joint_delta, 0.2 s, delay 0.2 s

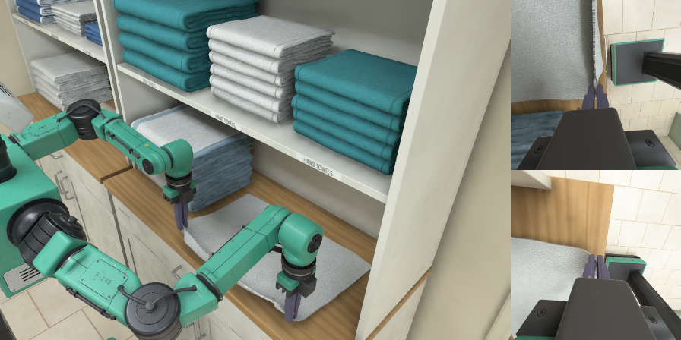R joints 36 74 -22 84 76 -107 91, 409 -519 63, -5 0 -100, -100 0 5, 4. L joints 101 1 -98 89 104 -83 -4, 410 -103 62, -5 0 -100, -100 1 5, 4. Torso joints 679. Camera -37 -865 810, 58 60 -55, 72 -69 0

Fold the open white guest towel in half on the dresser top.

R524497492476492469479496 L503483512483512487507497
